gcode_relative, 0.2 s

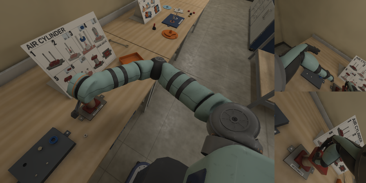R 576 -129 116, 0 -20 -98, 100 2 0, 7, tips 18 25 90, 15 53 92, 6 36 61. L 482 155 353, 52 -74 -43, -70 -66 28, 81, tips 13 10 103, 18 -89 104, 3 -89 105. Base. Camera 255 17 596, 24 -54 -81, -85 -51 10

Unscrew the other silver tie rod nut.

T1 G91 G1 X-10.5 Y-8.1 Z0.8 A0.0 B0.0 C0.0 S6.6
T1 M100 (middle) 0.0 0.8 1.0
T2 G91 G1 X-0.6 Y-0.4 Z0.3
M100 (base) 0.0 0.3 0.0
